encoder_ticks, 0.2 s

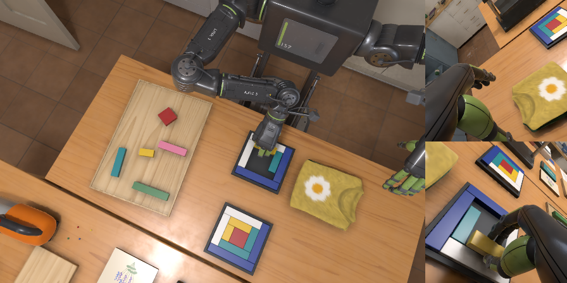R joints 89 13 -96 121 48 -97 107, 398 28 47, 5 0 -100, 100 0 5, 21, tips 15 28 124, 24 64 125, 7 64 126, -10 42 56, -22 41 51. L joints 4 114 27 119 104 -74 39, 384 329 291, 0 0 -100, -100 0 0, 96, tips 15 12 123, 21 -106 124, 4 -106 125, -13 -107 122, -28 -104 102. Torso joints 372. Base. Camera 692 -32 1014, -24 -12 -96, -41 91 -1
3061,2197,954,3422,2592,940,3263,21,15,28,124,24,64,125,7,64,126,-10,42,56,-22,41,51,2099,3343,2354,3402,3233,1208,2491,96,15,12,123,21,-106,124,4,-106,125,-13,-107,122,-28,-104,102,372,0,0,2048

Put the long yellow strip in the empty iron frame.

3067,2186,950,3402,2603,935,3241,6,16,40,121,23,59,124,6,58,124,-10,41,56,-21,41,51,2099,3343,2354,3402,3233,1208,2491,96,15,12,123,21,-106,124,4,-106,125,-13,-107,122,-28,-104,102,372,0,0,2048
